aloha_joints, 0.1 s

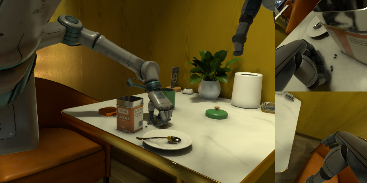R joints 157 62 49 113 67 91 -154, 514 -249 1047, 0 0 -100, 99 -15 0, 93, tips 15 -10 122, 21 103 119, 4 105 123, -13 105 119, -28 102 98. L joints 111 44 43 84 136 58 86, 547 176 746, -5 3 -100, -11 99 3, 1, tips 18 -33 104, 19 -62 104, 6 -36 87, -8 -32 78, -18 -32 70. Torso joints 680. Camera 107 -544 1058, 44 88 -21, 90 -44 2
[1.941, 0.776, 0.755, 1.473, 2.368, 1.007, 1.505, 0.01, 0.018, -0.033, 0.104, 0.019, -0.062, 0.104, 0.006, -0.036, 0.087, -0.008, -0.032, 0.078, -0.018, -0.032, 0.070, 2.736, 1.089, 0.863, 1.971, 1.165, 1.589, -2.696, 1.00, 0.015, -0.010, 0.122, 0.021, 0.103, 0.119, 0.004, 0.105, 0.123, -0.013, 0.105, 0.119, -0.028, 0.102, 0.098, 0.680]

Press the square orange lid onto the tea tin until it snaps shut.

[1.937, 0.779, 0.755, 1.472, 2.368, 1.005, 1.502, 0.01, 0.017, -0.034, 0.104, 0.019, -0.062, 0.105, 0.006, -0.036, 0.087, -0.008, -0.032, 0.078, -0.018, -0.032, 0.071, 2.736, 1.088, 0.863, 1.970, 1.165, 1.588, -2.696, 1.00, 0.015, -0.010, 0.122, 0.021, 0.103, 0.119, 0.004, 0.105, 0.123, -0.013, 0.105, 0.119, -0.028, 0.101, 0.098, 0.680]
